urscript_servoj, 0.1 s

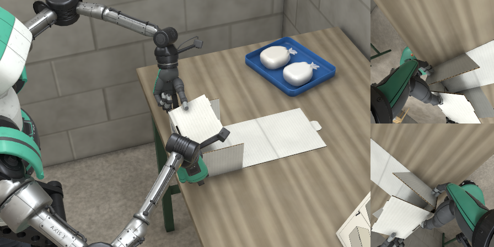R joints 53 46 -42 107 76 -81 132, 521 -91 96, 10 90 -42, 21 -43 -88, 83, tips 15 -3 124, 23 95 126, 7 96 125, -10 40 66, -21 39 60. L joints 107 45 -106 89 119 -70 137, 536 95 95, 4 -86 -50, 21 -48 85, 76, tips 14 2 125, 24 -91 126, 7 -86 125, -9 -40 64, -21 -40 57. Torso joints 230. Base. Camera 239 -1237 1253, 17 73 -66, 96 -27 -5
servoj([0.9262, 0.8110, -0.7244, 1.8744, 1.3188, -1.4066, 2.2966]) # right
rq_move(34) # right
set_thumb([0.015, -0.003, 0.124]) # right
set_index([0.023, 0.095, 0.126]) # right
set_middle([0.007, 0.096, 0.125]) # right
set_ring([-0.010, 0.040, 0.066]) # right
set_little([-0.021, 0.039, 0.060]) # right
servoj([1.8666, 0.7833, -1.8455, 1.5469, 2.0755, -1.2197, 2.3828]) # left
rq_move(54) # left
set_thumb([0.014, 0.002, 0.125]) # left
set_index([0.024, -0.091, 0.126]) # left
set_middle([0.007, -0.086, 0.125]) # left
set_ring([-0.009, -0.040, 0.064]) # left
set_little([-0.021, -0.040, 0.057]) # left
set_torso([0.230])
set_base([0.000, 0.000, 0.0000])

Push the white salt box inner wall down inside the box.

servoj([0.8772, 0.8408, -0.7094, 1.9187, 1.2927, -1.3283, 2.2568]) # right
set_index([0.023, 0.096, 0.126]) # right
servoj([1.8648, 0.7786, -1.8461, 1.5415, 2.0754, -1.2203, 2.3828]) # left
rq_move(66) # left
set_thumb([0.016, -0.001, 0.125]) # left
set_index([0.024, -0.090, 0.126]) # left
set_middle([0.006, -0.085, 0.125]) # left
